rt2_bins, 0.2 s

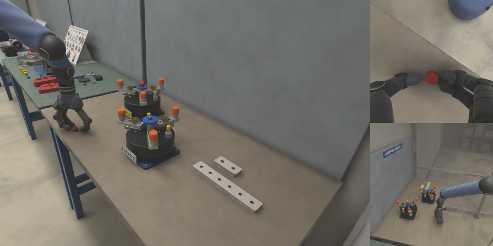R 697 -503 8, 0 0 -100, 9 100 0, 40, tips 0 -34 158, 15 29 160, -15 28 160. Base. Camera -48 -1140 540, 86 17 -48, 22 -97 5

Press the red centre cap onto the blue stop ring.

0 128 128 126 128 128 128 200 128 130 128 128 126 128 128 126 128 128 128 128
